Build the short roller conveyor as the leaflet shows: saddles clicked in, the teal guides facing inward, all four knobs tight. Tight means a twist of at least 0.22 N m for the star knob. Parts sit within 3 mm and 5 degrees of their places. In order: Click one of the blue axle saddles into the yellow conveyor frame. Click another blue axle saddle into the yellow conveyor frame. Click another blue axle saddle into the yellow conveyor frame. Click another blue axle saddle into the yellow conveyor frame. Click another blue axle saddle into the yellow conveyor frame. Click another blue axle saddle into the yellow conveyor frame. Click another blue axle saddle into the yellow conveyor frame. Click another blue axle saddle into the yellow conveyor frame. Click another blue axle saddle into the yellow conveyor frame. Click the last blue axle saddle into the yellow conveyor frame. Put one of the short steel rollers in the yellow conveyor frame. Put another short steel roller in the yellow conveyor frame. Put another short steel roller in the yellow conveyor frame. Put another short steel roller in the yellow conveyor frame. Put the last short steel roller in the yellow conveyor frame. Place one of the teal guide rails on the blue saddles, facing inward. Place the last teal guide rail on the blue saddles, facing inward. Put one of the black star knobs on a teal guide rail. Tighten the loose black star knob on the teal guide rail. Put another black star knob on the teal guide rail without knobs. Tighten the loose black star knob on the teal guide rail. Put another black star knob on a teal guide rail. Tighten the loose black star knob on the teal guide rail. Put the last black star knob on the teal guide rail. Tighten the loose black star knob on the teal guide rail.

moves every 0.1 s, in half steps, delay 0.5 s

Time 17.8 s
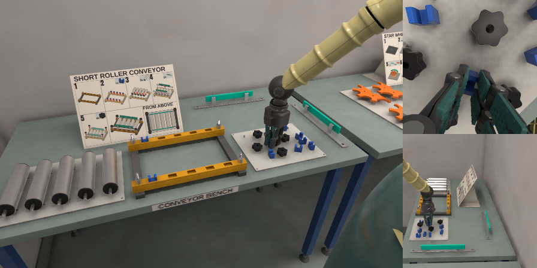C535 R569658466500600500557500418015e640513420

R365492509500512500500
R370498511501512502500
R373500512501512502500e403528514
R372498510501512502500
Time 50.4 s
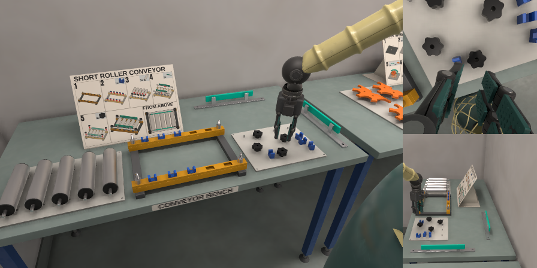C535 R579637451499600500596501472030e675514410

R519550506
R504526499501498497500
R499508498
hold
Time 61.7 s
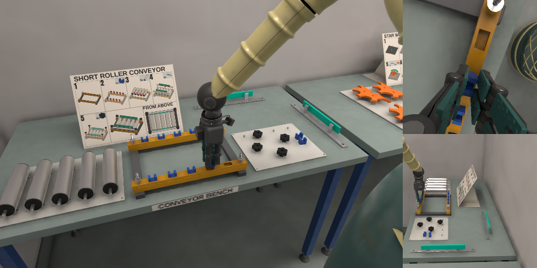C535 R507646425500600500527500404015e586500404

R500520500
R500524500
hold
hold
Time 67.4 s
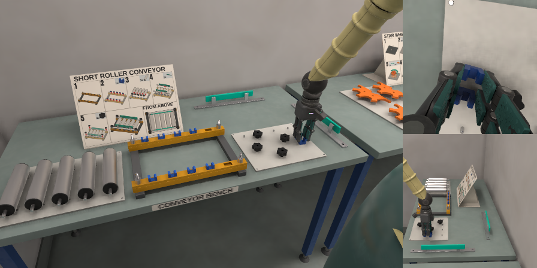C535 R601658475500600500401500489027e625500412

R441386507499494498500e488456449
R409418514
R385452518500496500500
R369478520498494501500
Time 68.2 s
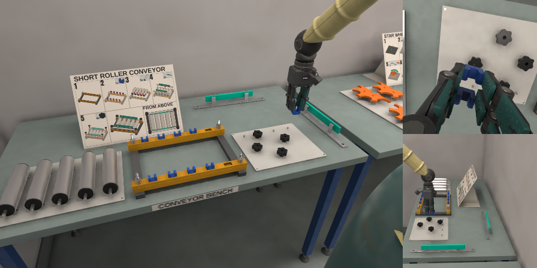C535 R582621477500600500401500484027e620484395

R362502524501494502500
R359502521501494502500
R359506517501494502500e419552519
R370528517e423562523
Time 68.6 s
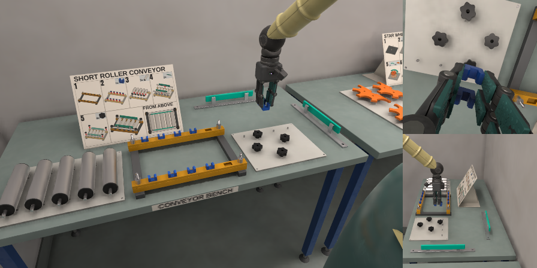C535 R553620481501600499402501480027e601490399

R391556516503496501500e427570527
R428590513
R467608508
R491592503
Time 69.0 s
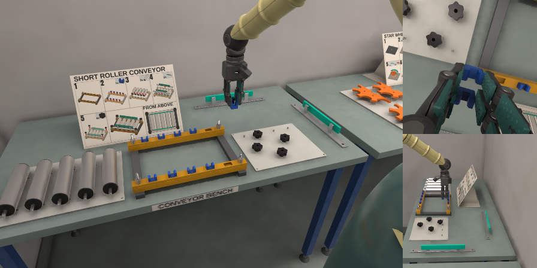C535 R522621485501600499403500475027e583500402

R501562502
R503530501
hold
hold
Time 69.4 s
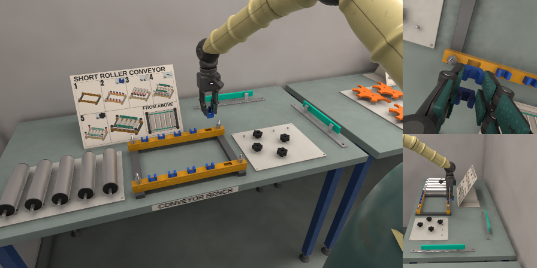C535 R505638487501600499404501473027e569516408

hold
R500500500
hold
R501500502
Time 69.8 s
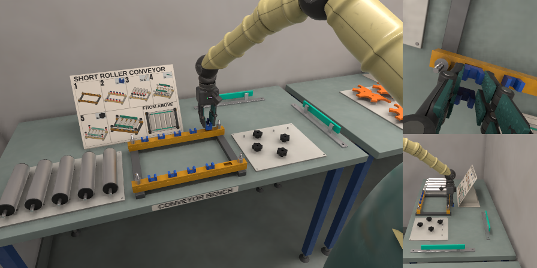C535 R505647487500600500404500473027e567520411

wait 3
R498502501
R498506501
R498512501
R497516499
R498520501
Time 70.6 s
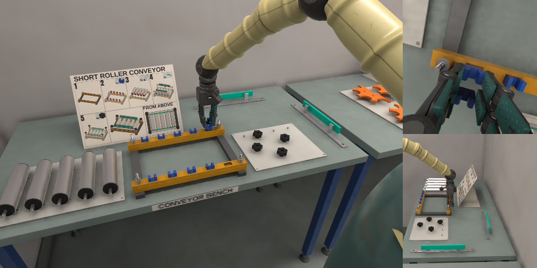C535 R505647488500600500404500473027e568520411

R499526503
R499514503
hold
hold
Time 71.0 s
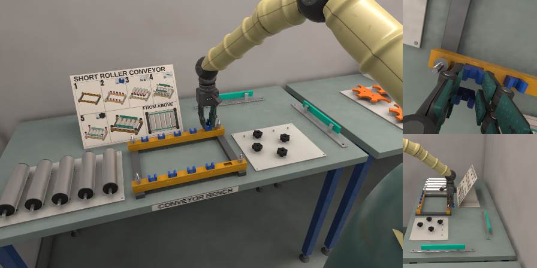C535 R505648488500600500404500473027e567522411

R499508503
R501504502501500502514
R501504502501500502512
hold
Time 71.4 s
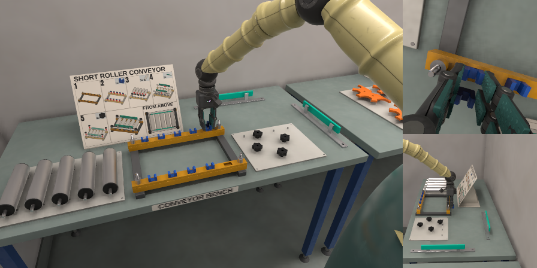C535 R505650488500600499404500473027e566523412

hold
R499492498
R498474501
R498446501500500500491
R504412499500496500500
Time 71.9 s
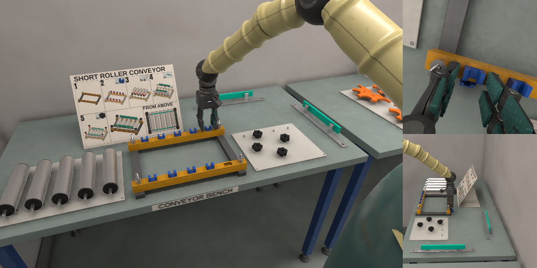C535 R505651488500600499404499473039e567523412

R516392496500488500500
R550400492500476500500
R590424489499464498500
R617456488499454498500e613442500
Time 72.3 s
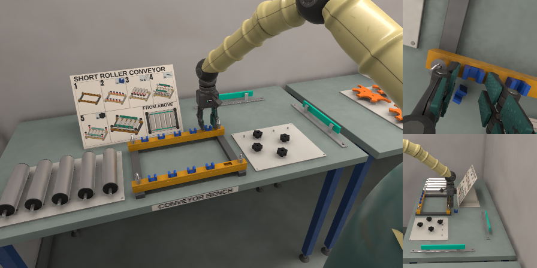C535 R505647488500600500404500473036e568520411

R631482485500448500500e626456508
R636496487498442501500
R636498489499438498500
R633498490499436498500
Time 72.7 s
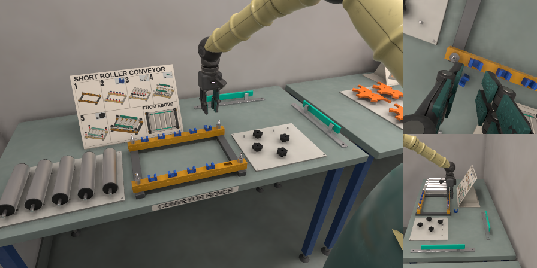C535 R512627487500600500408500461030e580505406

R632500488499436498500
R631502487499436498500
R631502487499436498500
R629506487499438498500e640516492
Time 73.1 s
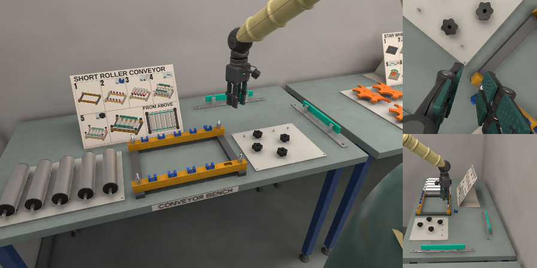C535 R540623485499600500431500428030e608497408

R628516490499442498500
R614548491499448498500
R590580491499452498500
R557602492499460498500
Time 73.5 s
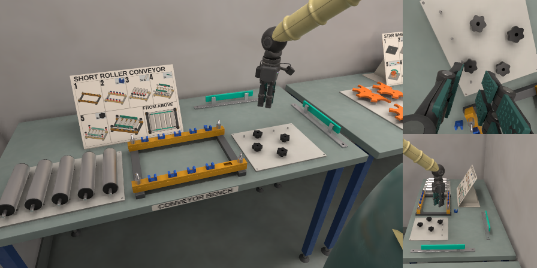C535 R569623483500600501473500404030e637496407

R532606495499470498500e520556537
R514586497499484498500
R504558499
R497526499
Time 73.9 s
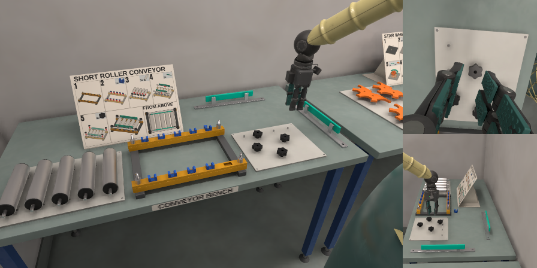C535 R595630481499600501515501401030e662504408

hold
R499498498
hold
R500496500
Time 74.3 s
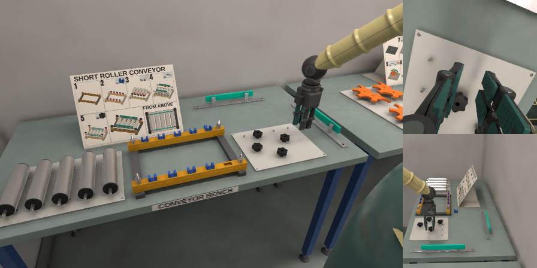C535 R601650481500600499533499406030e663514415

R496472499500498500500
R489444500501494502500
R466418506500486500500
R439414514500474500500
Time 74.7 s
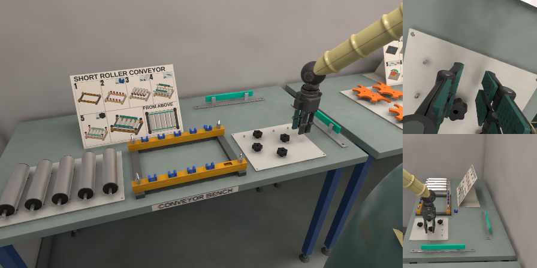C535 R601652480500600500533500405030e662514415

R402438523500464500500e461498514
R379470529500458500500e433518537
R367490531500454500500e414528546
R363498528500450500500e410532545
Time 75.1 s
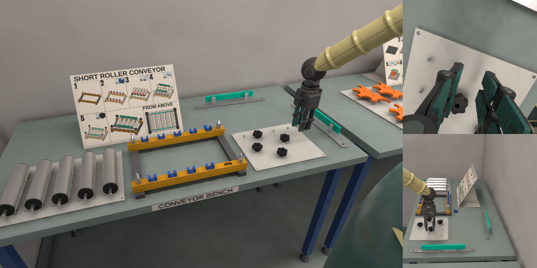C535 R600644481500600500536500407030e663510412

R364500524500448500500e409536543
R364498524501446502500e411540541
R365500527501446502500e409544537
R367500531501446502500e406550534
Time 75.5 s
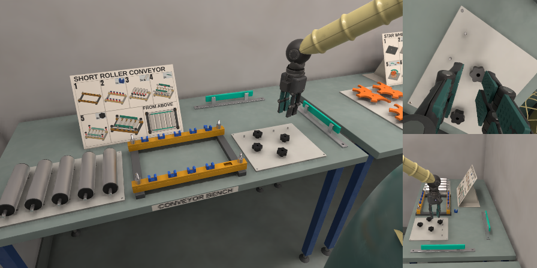C535 R578633486500600500560500420030e650512418

R367502531503448501500e400552530
R366506529503452501500e394556525
R368520529501458502500e389566523
R378540527501464502500e392574518
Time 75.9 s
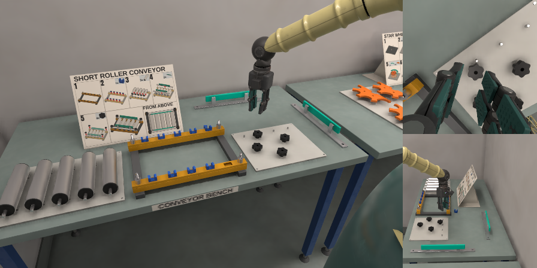C535 R549632491500600499586499449030e630520426

R412574521503474501500e417578517
R452596513503486501500
R481586505503494501500
R494560500
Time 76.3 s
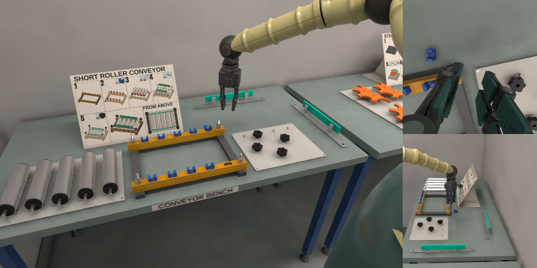C535 R520633497500600500599500484030e607533431

R499530498
hold
hold
hold
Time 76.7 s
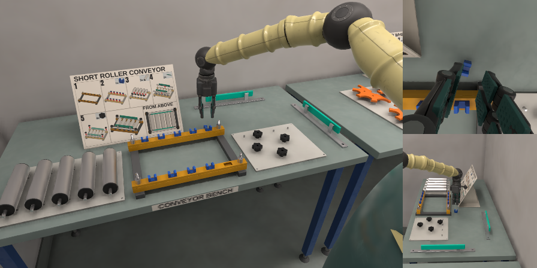C535 R504648501501600499600499500030e593548434

hold
R498510494
R499520492500498500500
R500524494
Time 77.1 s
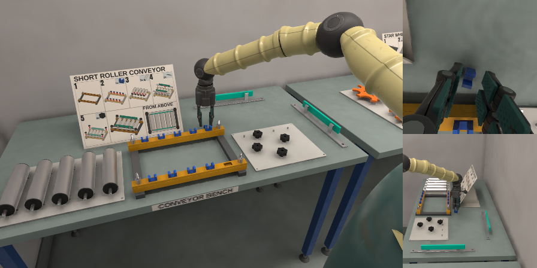C535 R504654500500600500600500501030e592549434

R499522498
R497516499
R499508498500500500470
hold
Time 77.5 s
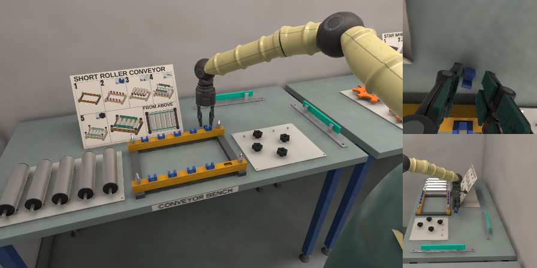C535 R504656500500600500600500501030e592550435

hold
hold
R497496499
R497472499500502500500
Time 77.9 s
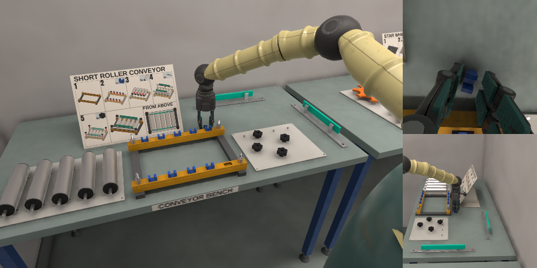C535 R503660499500600500600500502030e592552435

R499440496500506500500
R503406484500520500500
R507390466498538501500e528418477
R515400431498552501500e537400467
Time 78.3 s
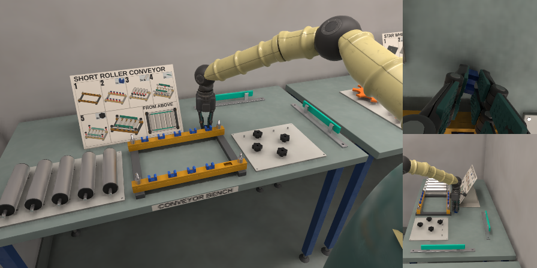C535 R504660499500600500600500502015e592552435

R524426396497562499500e539388456
R529458375499568498500e532390448
R530480366497572499500e522398443
R533496361497574499500e509404437
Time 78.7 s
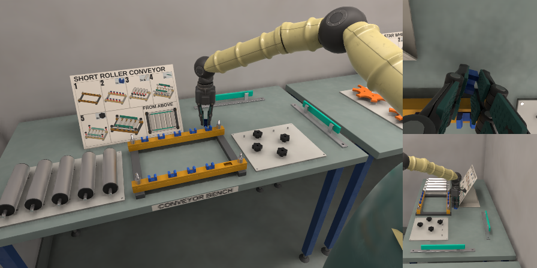C535 R504645497500600501600500491015e595539432

R534502358497574499500
R534504358497568499500
R533508362497560499500
R530534383497546499500
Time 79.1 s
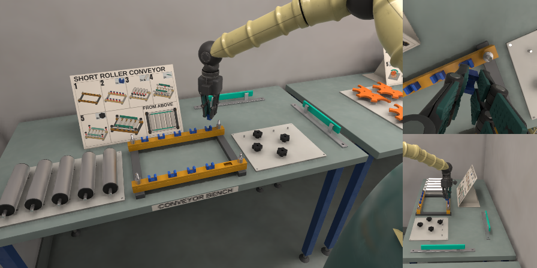C535 R509632474499600501584501446015e603515421

R522560409497532499500
R512566451497518499500
R503552484
R499530496
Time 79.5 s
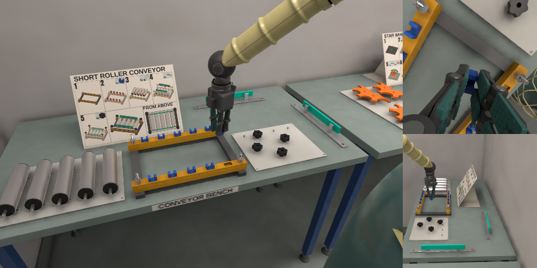C535 R517632445499600501546501411015e601495404

hold
hold
hold
R500500500
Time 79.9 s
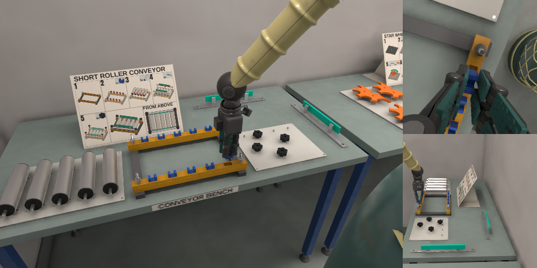C535 R521643429500600500527500404015e592494400

hold
R500502500
R498504501
R498508501
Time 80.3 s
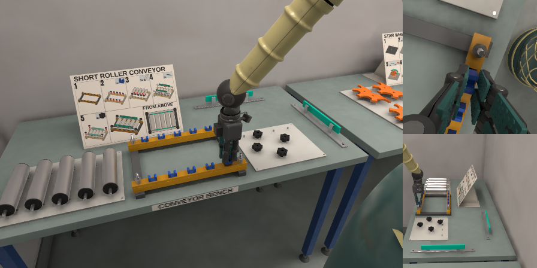C535 R521646429500600500527500404015e591495400

R499514498
R499520498
R499522498
R500518500
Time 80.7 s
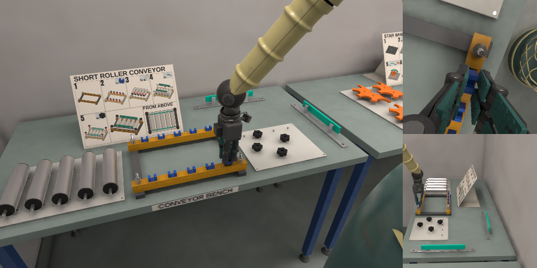C535 R521646429500600500527500404015e591495401

hold
hold
R500506500
R500502500500500500514
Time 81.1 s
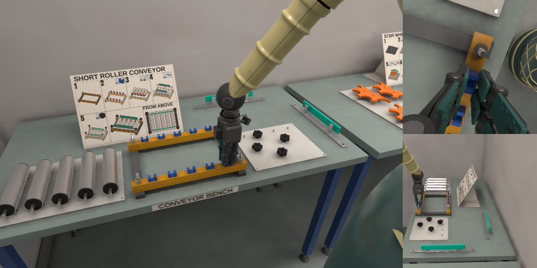C535 R521650429500600500527500404015e588497402

R500500500500500500512
hold
hold
R500494500
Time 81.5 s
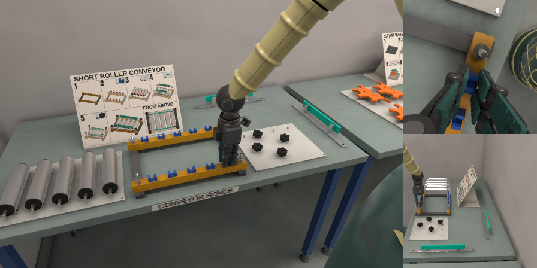C535 R521650429500600500527500404015e589497402

R500476500
R500452500
R499424498e546466479
R499404496
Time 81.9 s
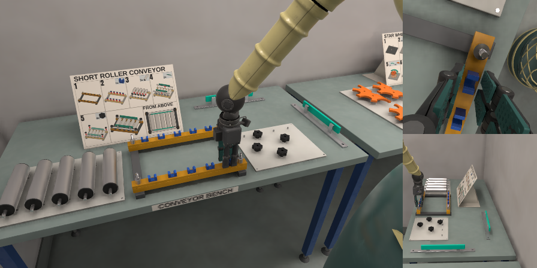C535 R521650429500600500527500404027e589497402

R501408497
R499426498
R498460501
hold
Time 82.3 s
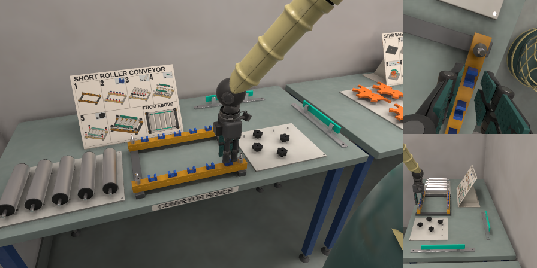C535 R521640429500600500527500404027e594492399

hold
R500500500
hold
hold
